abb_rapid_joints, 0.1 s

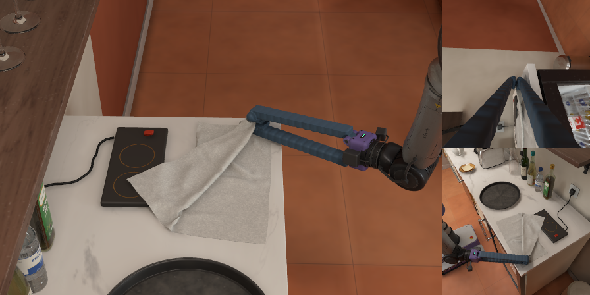R joints 82 72 93 129 72 -73, 473 -921 946, 83 -54 -15, -6 17 -98, 1. Torso joints 266. Camera 509 482 2085, 3 -75 -66, -100 -3 -1
MoveAbsJ [81.5,72.5,93.4,129.3,72.4,-72.8], vmax, fine, tool0;
g_MoveTo 1.4;
Set_torso [266.4];

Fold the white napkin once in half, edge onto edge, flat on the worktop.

MoveAbsJ [82.1,72.3,93.4,128.8,72.9,-72.6], vmax, fine, tool0;
g_MoveTo 14.6;
